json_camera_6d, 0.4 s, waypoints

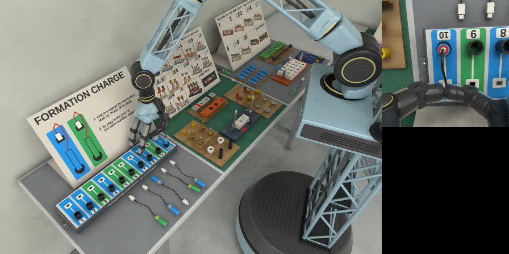R -144 31 1185, 9 76 64, -71 50 -49, 0, tips 0 -12 158, 30 106 172, 0 7 160, -30 100 174. Base. Camera 915, 1 -71 -70
{"arm": {"position": [-0.144, 0.031, 1.185], "rotation": [0.695, 0.415, -0.587, -0.713, 0.500, -0.490], "gripper": 0.000, "thumb": [0.000, -0.012, 0.158], "index": [0.030, 0.106, 0.172], "middle": [0.000, 0.007, 0.160], "ring": [-0.030, 0.100, 0.174]}, "base": [0.000, 0.000, 0.000]}

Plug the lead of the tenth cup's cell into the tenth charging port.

{"arm": {"position": [-0.144, 0.031, 1.185], "rotation": [0.695, 0.414, -0.588, -0.714, 0.500, -0.491], "gripper": 0.000, "thumb": [0.000, -0.008, 0.156], "index": [0.030, 0.111, 0.168], "middle": [0.000, 0.000, 0.157], "ring": [-0.030, 0.100, 0.174]}, "base": [0.000, 0.000, 0.000]}
